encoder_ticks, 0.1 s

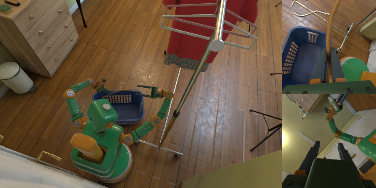R joints 109 44 -73 38 -18 104 -98, 393 -140 938, -6 99 -14, -80 -13 -58, 48. L joints 123 45 -140 83 -18 52 -50, 437 118 664, 14 -66 -73, -79 -52 32, 10. Torso joints 458. Camera -226 -329 1995, 49 13 -86, 31 -95 3
3288,2546,1222,2477,1844,3235,936,48,3450,2563,461,2996,1840,2639,1482,10,458

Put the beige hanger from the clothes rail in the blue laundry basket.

3298,2540,1209,2464,1851,3241,935,48,3454,2564,462,2995,1839,2643,1486,0,433
